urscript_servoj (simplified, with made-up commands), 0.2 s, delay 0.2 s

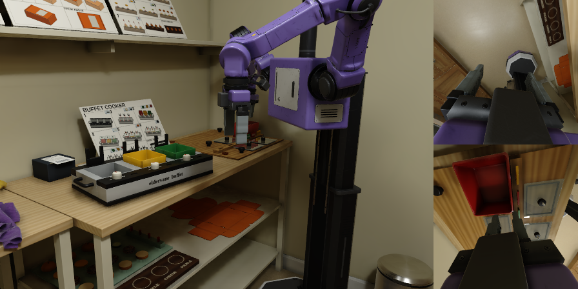R joints 153 44 -96 100 64 -56 21, 19 -695 151, 5 -4 -100, -68 73 -6, 30. L joints 168 35 2 114 -21 -71 37, 441 340 270, 0 0 -100, 0 -100 0, 94. Torso joints 842. Base. Camera 739 1235 472, -26 -94 -24, -96 26 1
right: servoj([2.6724, 0.7610, -1.6751, 1.7512, 1.1141, -0.9810, 0.3604])
right: rq_move(175)
left: servoj([2.9382, 0.6114, 0.0329, 1.9913, -0.3695, -1.2385, 0.6444])
left: rq_move(0)
set_torso([0.842])
set_base([0.000, 0.000, 0.0000])

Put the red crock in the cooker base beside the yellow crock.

right: servoj([2.6707, 0.9408, -1.7486, 1.6107, 1.2155, -1.0056, 0.3087])
left: servoj([2.9322, 0.6122, 0.0329, 1.9891, -0.3734, -1.2345, 0.6429])
set_torso([0.844])
set_base([0.000, 0.000, -0.0003])
